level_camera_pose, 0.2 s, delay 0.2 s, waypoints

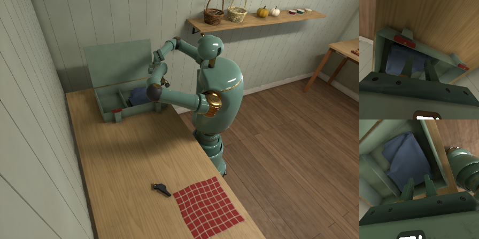R -98 921 1319, -13 99 1, 97 13 20, 28. L -94 919 1171, -21 98 5, -74 -12 -67, 28. Base. Camera 1103, 7 70 71, 100 -10 0
R475730580487599501597513520028 L477730543479598505426488433028 B500500500

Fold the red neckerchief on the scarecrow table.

R485731563493600501599507484028 L472731521483599501446492416028
